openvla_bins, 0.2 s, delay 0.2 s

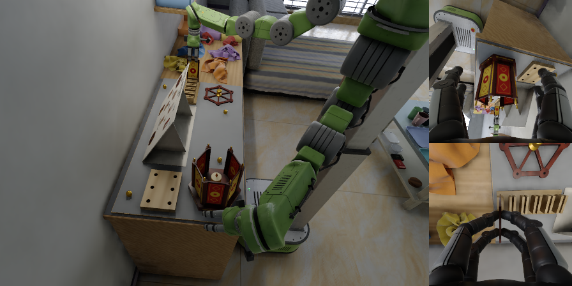R -122 -482 1341, -8 67 74, -7 73 -68, 0, tips 18 -7 146, 18 7 146, -18 6 146, -18 -8 145. L 48 214 678, -17 22 96, -98 10 -19, 126, tips 18 74 147, 18 -74 147, -18 -74 147, -18 74 147. Base. Camera 1645, 8 -67 -74

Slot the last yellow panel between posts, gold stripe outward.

128 120 119 128 128 128 0 128 128 128 128 128 128 128 128 128 128 128 128 128 128 128 128 128 128 255 128 128 128 128 128 128 128 128 128 128 128 128 128 128 128
